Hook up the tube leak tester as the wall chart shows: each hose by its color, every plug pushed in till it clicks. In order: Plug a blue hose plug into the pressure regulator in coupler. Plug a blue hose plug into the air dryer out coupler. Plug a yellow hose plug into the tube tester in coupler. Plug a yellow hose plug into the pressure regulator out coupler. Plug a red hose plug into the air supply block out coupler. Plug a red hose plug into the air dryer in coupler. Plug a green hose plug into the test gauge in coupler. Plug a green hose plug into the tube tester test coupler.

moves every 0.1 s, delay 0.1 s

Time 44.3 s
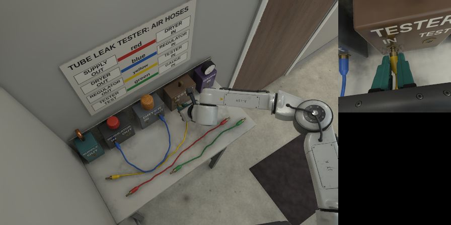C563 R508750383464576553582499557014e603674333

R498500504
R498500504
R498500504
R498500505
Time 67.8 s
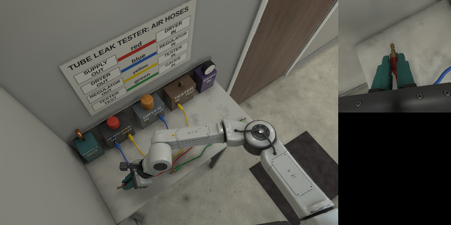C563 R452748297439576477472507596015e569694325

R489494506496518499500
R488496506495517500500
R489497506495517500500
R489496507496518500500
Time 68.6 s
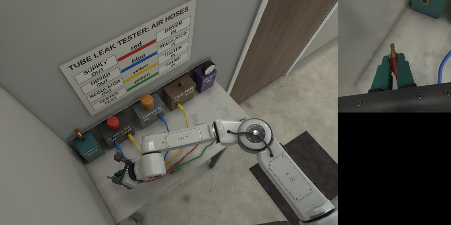C563 R442745303433575500523520595015e560681321

R488501508496518501500
R487503509497518501500
R485503510497518501500
R485506511498518501500
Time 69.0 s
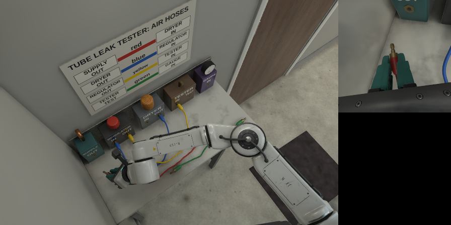C563 R436746307434574513545525585015e553676316

R485506511498518502500
R485506512499518502500
R485505513499518501500
R483504514499517501500
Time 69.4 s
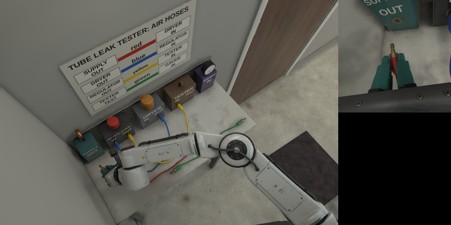C563 R430749312438573528565529570015e544676310

R484504515499515501500
R488502514500511501500
R493500511500507500500
R497500507500504500500
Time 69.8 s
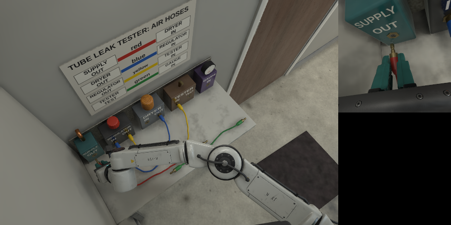C563 R424750318443573539577530556015e536680302

hold
hold
hold
hold
R501499502
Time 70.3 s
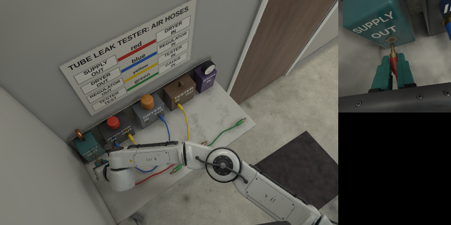C563 R423750319444573540578530554015e535681300

R500499503
R499499503
R498500502
R498500503
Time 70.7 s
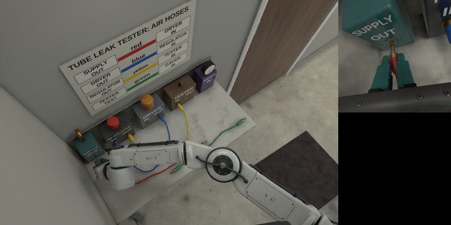C563 R423750320444573540578530554015e535682300

R498500504
R498499504
R498499504
R498500504
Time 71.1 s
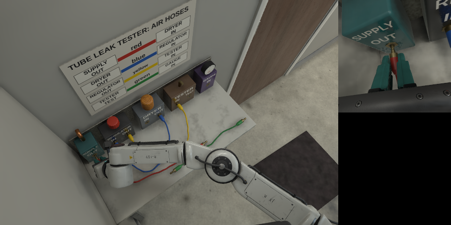C563 R422750322444573540578530554015e534683300

R498500504
R499499504
R499499504
R498499505
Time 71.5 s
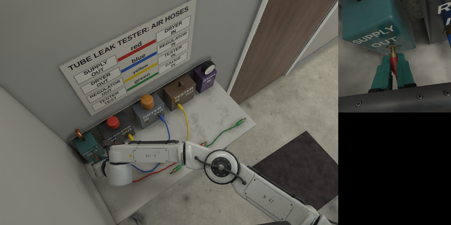C563 R422750323444573539578531554015e534684299

R497499506
R497499506
R498500505
R498500505
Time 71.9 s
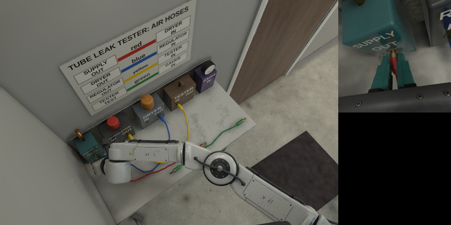C563 R421750324444573539578530554015e533685298

R498500506
R498500506
R498500507
R497501507
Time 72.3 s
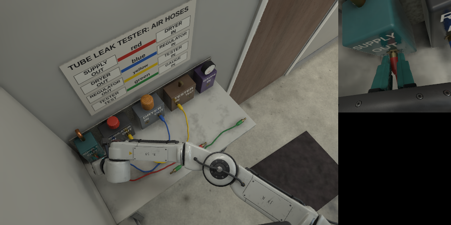C563 R420750325444573539578530554015e533686298

R497501507
R498501506
R498502506
R498502506
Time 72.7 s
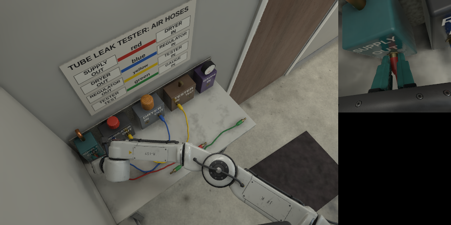C563 R420750326444573539578531554015e532687297

hold
hold
R499501504
R500501502
R501501501
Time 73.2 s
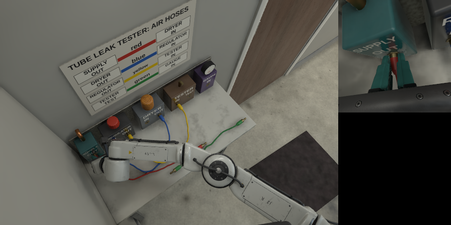C563 R420750326444573539578530554015e532687297

R502500499
hold
R503500498
hold
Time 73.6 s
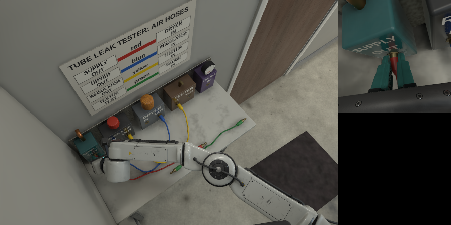C563 R420750326444573540578531554015e533686298

hold
R502500499
R501500500499500499519
R501500501
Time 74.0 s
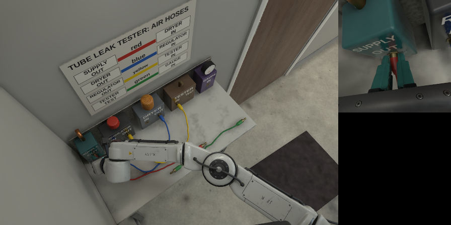C563 R420750326444572540578531555015e533686298

hold
hold
hold
hold
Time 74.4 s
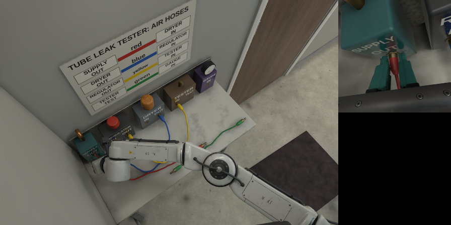C563 R420751326444573539578531554024e533687298

hold
hold
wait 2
R505494498501501500500
R511488496501502500500
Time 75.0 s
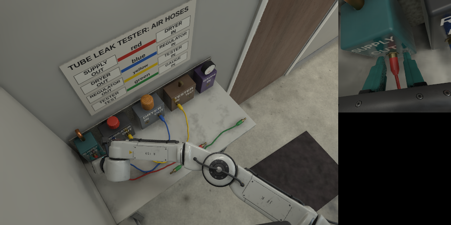C563 R420751326444573539578531554034e533687298

R521483495500505499500
R530482494500508498500
R539483498501512498500
R543487502502515497500
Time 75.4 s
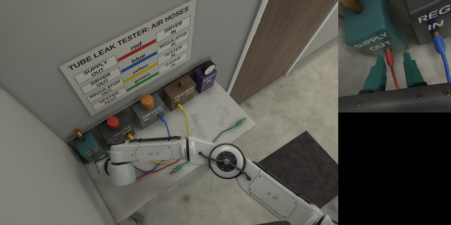C563 R428744324448573543582529549034e538676303

R544492506501517496500e510472504
R543495507501518496500
R542497508501518496500
R541498507501518496500
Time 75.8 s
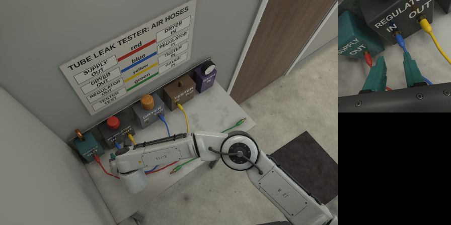C563 R446740326462574556592525530034e543664306

R540498507500518496500
R539497507500518496500
R539498507500518496500e508500507
R538499507500518496491e509504509
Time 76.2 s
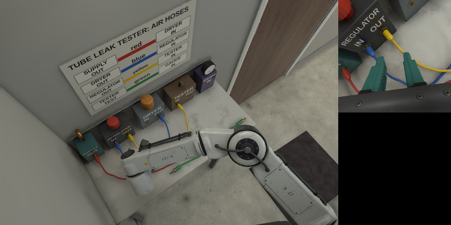C563 R463740329481575564598520505034e547659307

R540500508499518496500
R540500507499518496500
R540500506499518496500
R539500505499518496500
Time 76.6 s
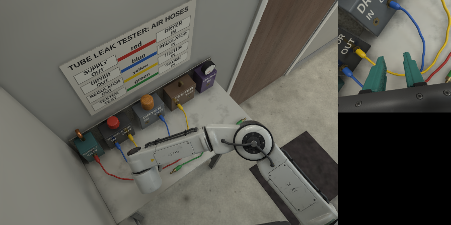C563 R479739332501576565597516480031e551659311

R539500507499518496500
R540502509498518496500
R540503510498517496500
R539503509498517496500
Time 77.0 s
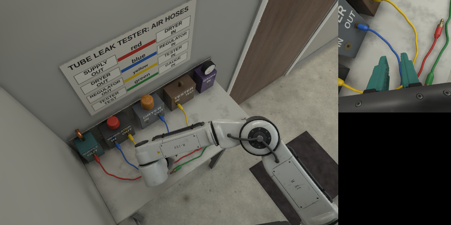C563 R496740335522576561589510456025e556659314

R538505507498518497500
R539508507498518497500
R540511506498517497500
R539514506497517497500
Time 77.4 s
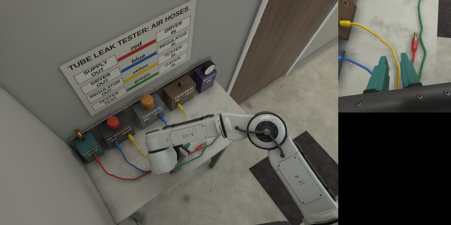C563 R513742338540576551575505434025e562660319

R534519505497515498500
R527523504498511499500
R516521503499507499500
R506516502
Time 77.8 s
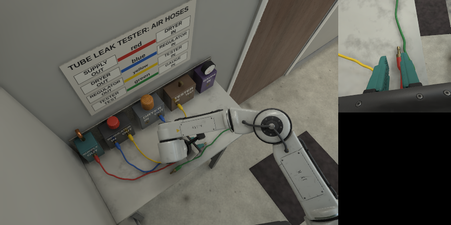C563 R527750340551577539560500420025e569665324

R500508500
hold
hold
hold
R500501500
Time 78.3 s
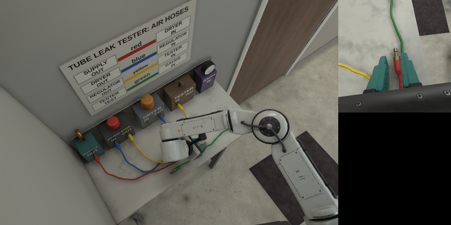C563 R529754341553577537558500418025e569668324

R500503500
R500505500
R500506500
R500506500
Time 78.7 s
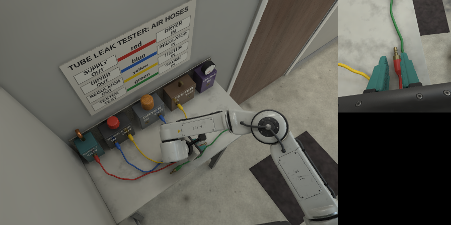C563 R529756341553577537558500418025e569669324

R500506499
R500505499
R500504500
R500503500
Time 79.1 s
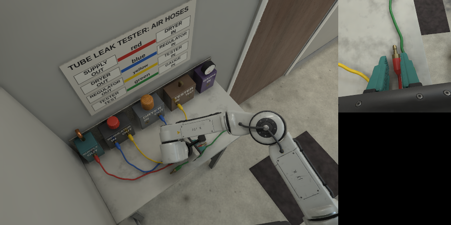C563 R528758341553576537558500418025e568671324

R500504500
R500504500
R500503500
hold
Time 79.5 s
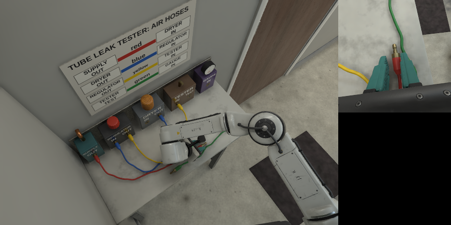C563 R528760341553576537558500418025e568672324

R500501500
hold
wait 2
R501500499500500500475
R501500498
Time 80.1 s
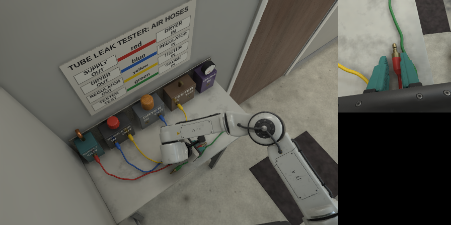C563 R528760341553577537558500418025e567672324

hold
hold
hold
hold
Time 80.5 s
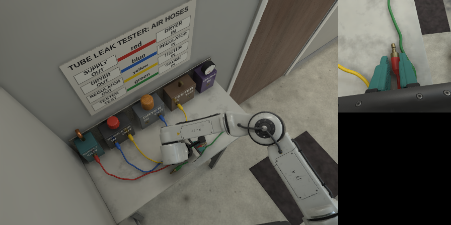C563 R529761340553577537558500418016e568672324

hold
hold
hold
R499492500500498500500
R497483500500496500500
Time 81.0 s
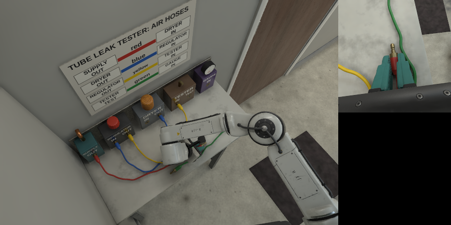C563 R529761340553577537558500418014e568672324

R492473501500492500500
R486468503500488500500
R483470504500485500500
R483477504500483500500
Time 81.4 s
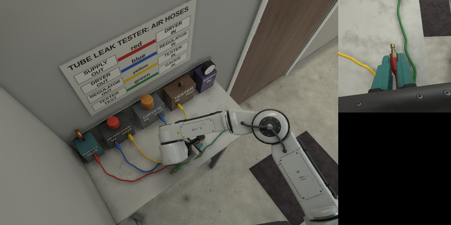C563 R525751341548577543567500426014e568665323

R483484505501482500500
R482489504501482500500
R480493505500482500500
R480494505500482500500e501498500
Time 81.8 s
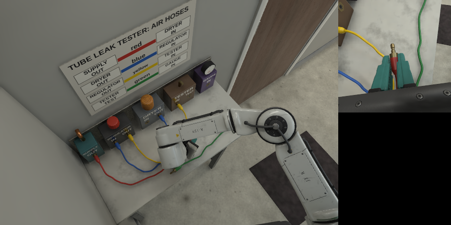C563 R518743343536576554583500445014e568658321

R480495505500482500500e506503504
R481496505500482500500e506503504
R480497506500482500500e503499501
R479497505500482501500
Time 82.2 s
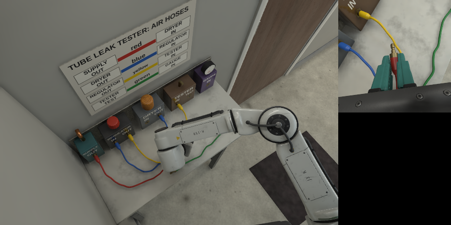C563 R509741345521576561595499469014e569659322

R480499504500482501500
R481500504500482500500
R481501504500482500500
R481501504500482500500
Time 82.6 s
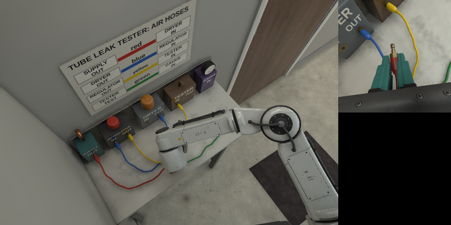C563 R500741347504576564600499495014e570658322

R481503503500481500500
R480505502500482501500
R479505502500482501500
R479505503500482500500
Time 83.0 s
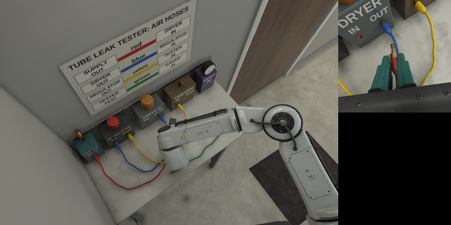C563 R492743349487576563598499521014e572659323

R479507504500482500500
R479510505500482501500
R481512509500484501500
R484513513500487500500
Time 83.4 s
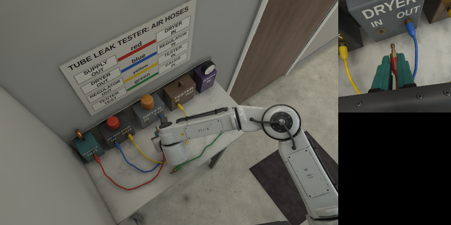C563 R483746350471576558589499546014e573663325

R488511513500492500500
R492506511
R495502506500499501500
hold
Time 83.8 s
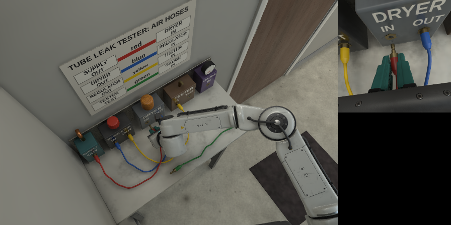C563 R477750356464576553582499557014e573668326

hold
R501499500
hold
hold
R499499500
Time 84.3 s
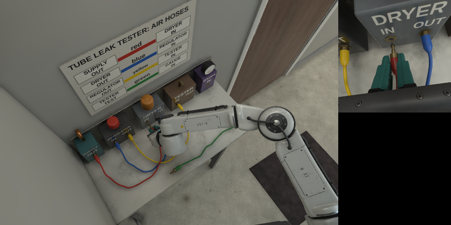C563 R477750356463576553582500557014e573669326

R497499501
R496499502
R497499503
R497499503
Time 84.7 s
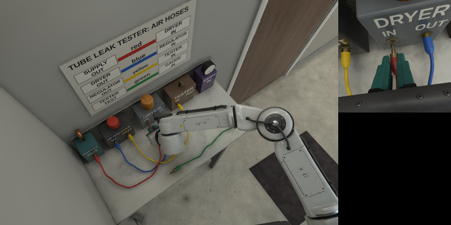C563 R476750357463576553582500557014e572669326

R497500503
R498500503
R498499503
R498499503
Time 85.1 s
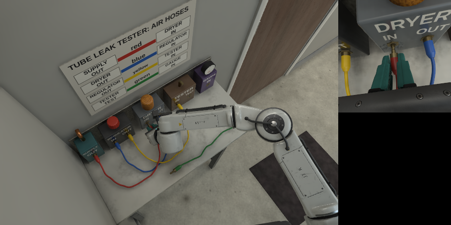C563 R475750358463576553582500557014e572670326

R497499503
R497500504
R497500504
R497500504
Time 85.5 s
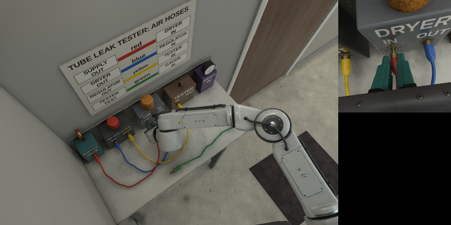C563 R474750360464576553582500557014e571671326

R497500504
R497500503
R497500503
R497500504
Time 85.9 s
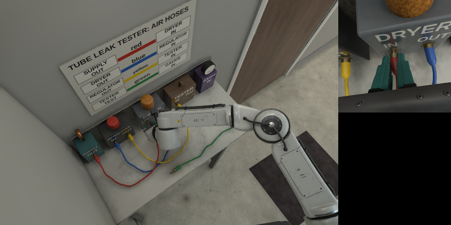C563 R473750361464576553582500557014e570672325

R496500504
R496500505
R496500506
R496500506
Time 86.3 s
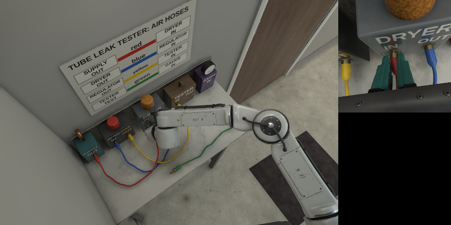C563 R473750362464577553583500556015e570672325

R497500505
R497500505
R496500505
hold
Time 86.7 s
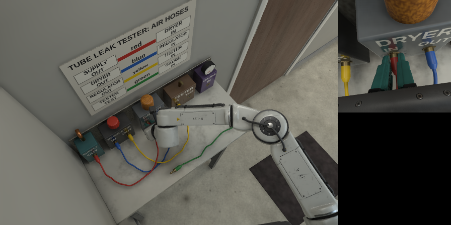C563 R472750362464577553582500557015e570673325

R495501505
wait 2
R497501504
R498501502
R499501501
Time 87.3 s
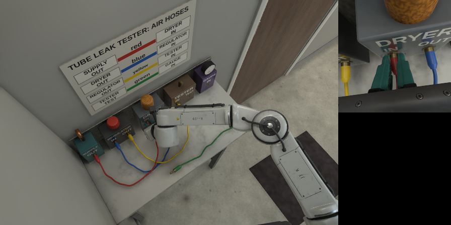C563 R472750362464577553582500557015e569673325

R499501499
R500500499
R500500498
hold
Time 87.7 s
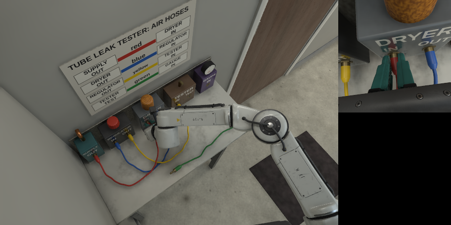C563 R472750362464576553582500557015e570673325

hold
R501500497
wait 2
R500500498
R499500499499500499520
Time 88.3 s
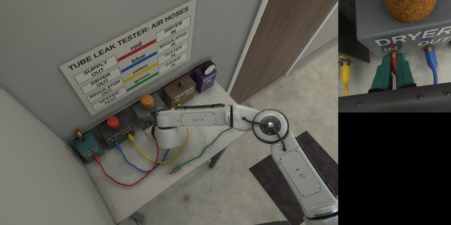C563 R472750362463576554582500557014e570672325

hold
R499500499500499500500
hold
hold
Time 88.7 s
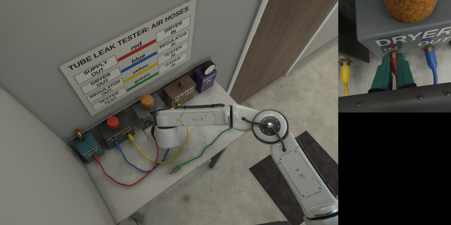C563 R472750362464576554582499557014e570673325

hold
hold
hold
hold
hold
